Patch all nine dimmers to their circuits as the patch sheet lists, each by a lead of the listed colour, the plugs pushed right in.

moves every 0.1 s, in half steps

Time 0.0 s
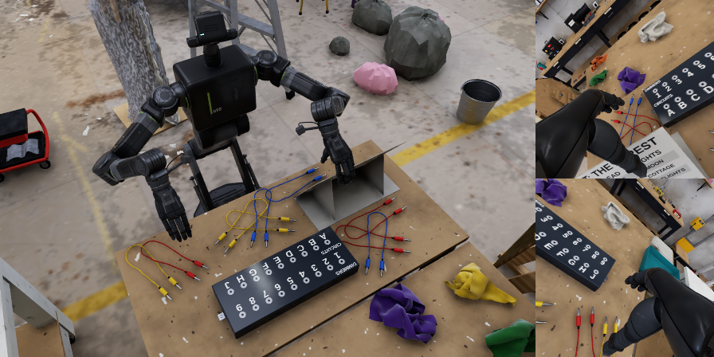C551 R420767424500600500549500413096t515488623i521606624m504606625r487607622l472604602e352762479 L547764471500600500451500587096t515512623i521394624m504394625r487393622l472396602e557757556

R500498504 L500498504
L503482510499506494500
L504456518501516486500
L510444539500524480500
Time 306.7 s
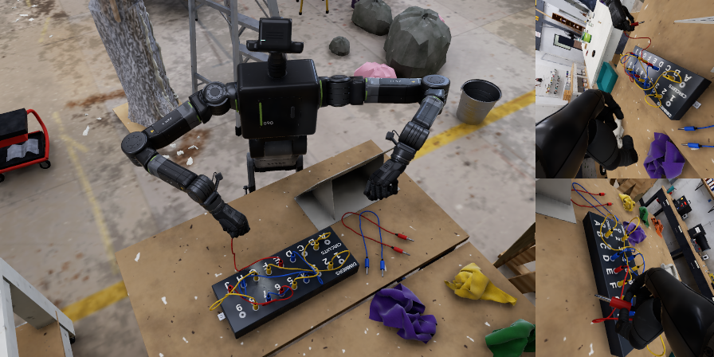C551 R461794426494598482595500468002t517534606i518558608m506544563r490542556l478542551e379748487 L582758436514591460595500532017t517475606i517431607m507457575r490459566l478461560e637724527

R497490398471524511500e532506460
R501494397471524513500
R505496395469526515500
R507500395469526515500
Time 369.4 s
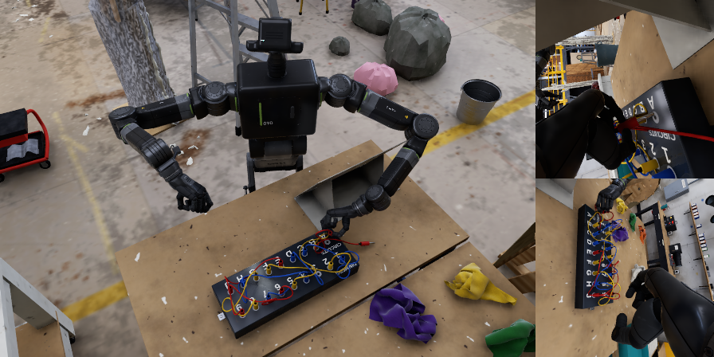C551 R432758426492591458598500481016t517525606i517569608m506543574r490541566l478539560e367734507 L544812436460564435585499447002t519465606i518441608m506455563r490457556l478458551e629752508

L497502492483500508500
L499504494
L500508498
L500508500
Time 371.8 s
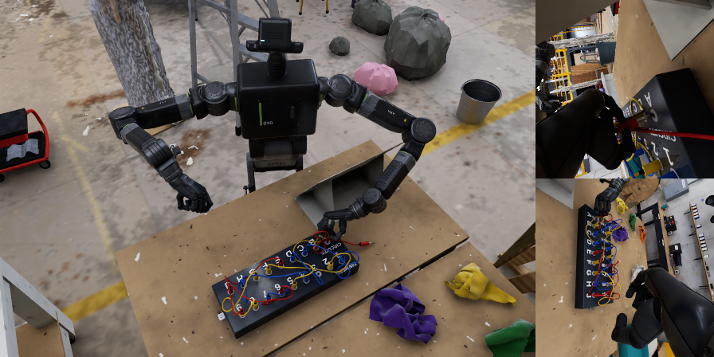C551 R432758426492591458598500481016t517525606i517569608m506543574r490541566l478539560e367734507 L542814434458558430585498447002t519465606i518441608m506455563r490457556l478458551e628755508

hold
L500494500
hold
hold
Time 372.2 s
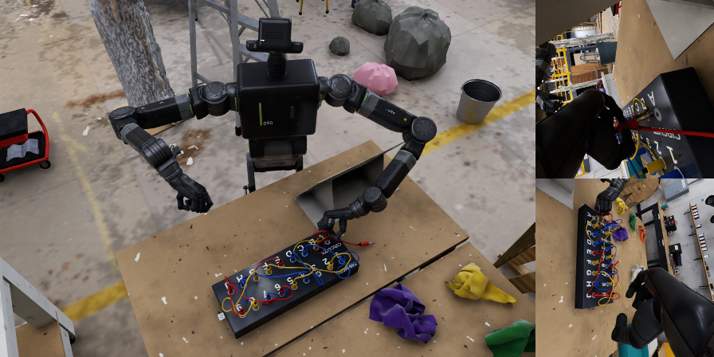C551 R432758426492591458598500481016t517525606i517569608m506543574r490541566l478539560e367734507 L542813434458558430585498447002t519465606i518441608m506455563r490457556l478458551e628755508

hold
L500498498498500502500
L498500496496500504500
L495502494496500504500
L495502494496500504500
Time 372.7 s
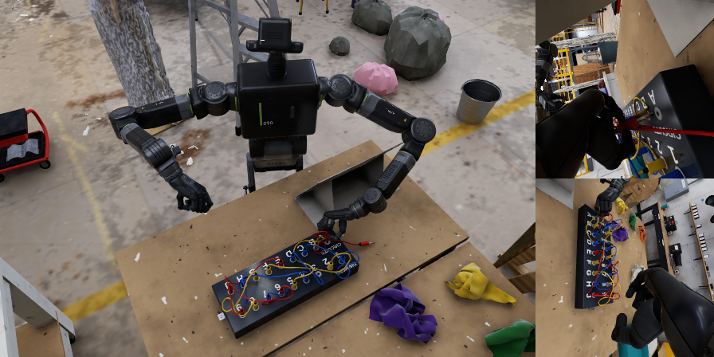C551 R432758426492591458598500481016t517525606i517569608m506543574r490541566l478539560e367734507 L541813433457556429585499447002t519465606i518441608m506455563r490457556l478458551e627756508

L497504494
L500510498e494518505
L500512500e495520507
L500510502e497518508
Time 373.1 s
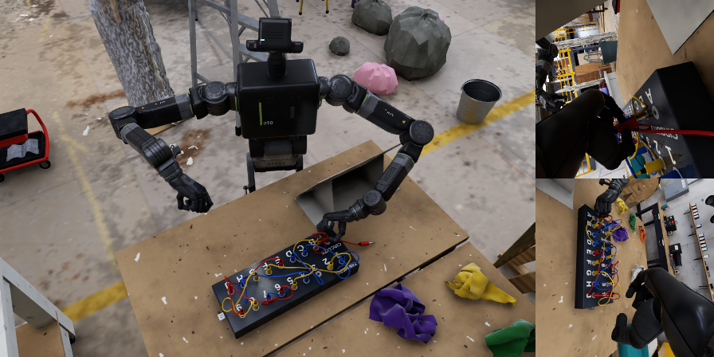C551 R432758426492590458598500481016t517525606i517569608m506543574r490541566l478539560e367734507 L541815432456555429585499447002t519465606i518441608m506455563r490457556l478458551e626759509

L500510502
L502508504
L505506506
L505502510
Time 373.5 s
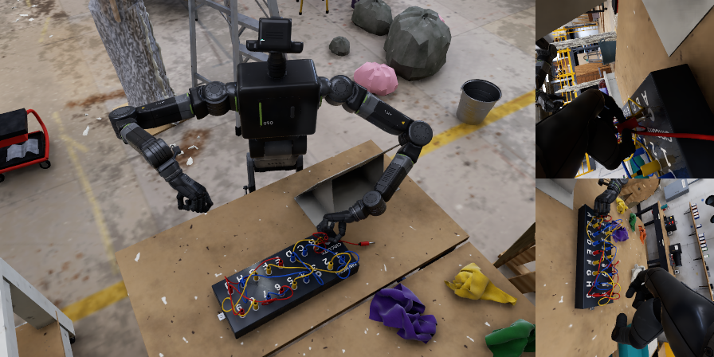C551 R432758426492591458598500481016t517525606i517569608m506543574r490541566l478539560e367734507 L541816433456555429585499447002t519465606i518441608m506455563r490457556l478458551e626761510

L505500508
hold
hold
hold
